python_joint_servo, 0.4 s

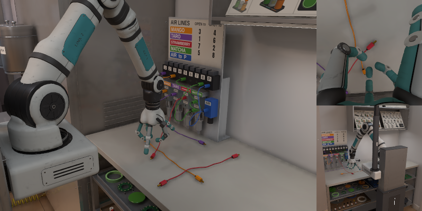R joints -20 35 112 5 30 -99, 528 183 76, 3 6 -100, -42 90 4, 27, tips 0 -22 133, 113 -36 129, 13 18 132, -13 17 132, -113 -37 129. Torso joints 764. Base. Camera -85 -710 594, 55 77 -32, 81 -58 0
arm.servo_j([-0.350, 0.615, 1.954, 0.086, 0.523, -1.733])
arm.gripper.move(0.027)
arm.move_thumb(0.000, -0.022, 0.133)
arm.move_index(0.113, -0.036, 0.129)
arm.move_middle(0.013, 0.018, 0.132)
arm.move_ring(-0.013, 0.017, 0.132)
arm.move_little(-0.113, -0.037, 0.129)
torso.move(0.764)
base.move(0.000, 0.000, 0.000)

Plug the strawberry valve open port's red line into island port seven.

arm.servo_j([-0.359, 0.641, 1.923, 0.018, 0.582, -1.850])
arm.gripper.move(0.028)
arm.move_index(0.113, -0.037, 0.129)
arm.move_middle(0.013, 0.018, 0.133)
arm.move_ring(-0.013, 0.018, 0.133)
